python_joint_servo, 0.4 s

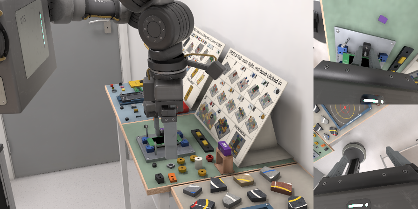R joints -38 141 31 110 -58 29 148, 488 -385 343, 0 0 -100, 0 -100 0, 110. L joints 80 35 -113 106 -64 -15 85, 449 251 35, 0 0 -100, 96 27 0, 19. Torso joints 825. Base. Camera 495 -1078 699, -4 92 -39, 100 2 -5
right.servo_j([-0.668, 2.458, 0.541, 1.912, -1.014, 0.502, 2.587])
right.gripper.move(0.110)
left.servo_j([1.400, 0.608, -1.969, 1.847, -1.123, -0.267, 1.481])
left.gripper.move(0.019)
torso.move(0.825)
base.move(0.000, 0.000, 0.000)

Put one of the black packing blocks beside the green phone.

left.servo_j([1.392, 0.610, -1.971, 1.840, -1.116, -0.272, 1.470])
left.gripper.move(0.000)
